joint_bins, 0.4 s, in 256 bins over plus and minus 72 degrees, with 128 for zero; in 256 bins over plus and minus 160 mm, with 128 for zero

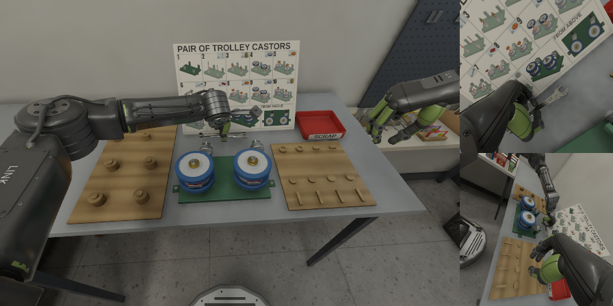R joints 96 79 -73 103 122 -84 -40, 395 -323 214, 0 0 -100, 34 94 0, 15, tips 15 32 124, 24 61 126, 6 62 126, -10 40 66, -22 39 60. L joints 88 16 -100 81 54 -67 74, 599 19 24, 0 1 -100, -100 2 0, 2, tips 18 -34 106, 18 -57 109, 7 -45 63, -10 -43 57, -22 -42 51. Torso joints 384. Base. Head 0 48. Camera 102 -2 492, 67 0 -75, 0 -100 0

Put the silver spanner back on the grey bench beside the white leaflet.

128 128 128 128 128 128 128 39 128 128 128 128 128 128 128 128 128 128 128 128 128 128 128 127 128 128 127 127 129 128 0 128 128 128 128 128 128 128 128 128 128 128 128 128 128 128 128 128 128 128 128 128
